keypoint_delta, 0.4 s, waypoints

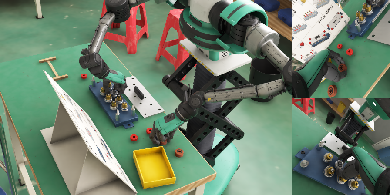R -81 1016 1301, 0 100 0, 88 0 47, 23, tips 15 26 124, 24 66 125, 6 62 125, -10 43 55, -22 42 51. L 111 1038 1061, 0 100 0, 99 0 14, 23, tips 15 -26 124, 24 -63 125, 6 -65 125, -10 -43 56, -22 -41 51. Base. Camera 1053, 3 62 78, 100 -5 0

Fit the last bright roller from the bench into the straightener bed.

R499501500494500496506500504t500496500i500503500m500503500r500500500l501500500 L500502500509501501495501498t500504500i500496500m500497500r500500500l501501501 B500500500
